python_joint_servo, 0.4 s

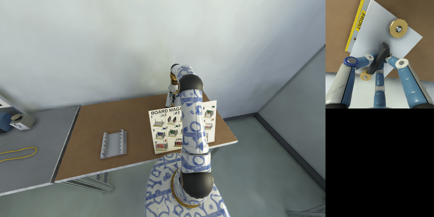R joints 12 50 2 65 -1 65 -77, 643 -110 967, 0 1 -100, 40 92 1, 0, tips 0 -13 146, 5 3 146, -4 3 147. Torso joints 574. Base. Camera 18 132 1596, 64 -16 -75, -24 -97 0
arm.servo_j([0.215, 0.877, 0.042, 1.126, -0.022, 1.136, -1.344])
arm.gripper.move(0.000)
arm.move_thumb(0.000, -0.013, 0.146)
arm.move_index(0.005, 0.003, 0.146)
arm.move_middle(-0.004, 0.003, 0.147)
torso.move(0.574)
base.move(0.000, 0.000, 0.000)

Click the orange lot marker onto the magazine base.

arm.servo_j([0.215, 0.874, 0.041, 1.120, -0.023, 1.148, -1.343])
arm.gripper.move(0.047)
arm.move_thumb(0.000, -0.034, 0.146)
arm.move_index(0.029, 0.016, 0.146)
arm.move_middle(-0.029, 0.016, 0.146)
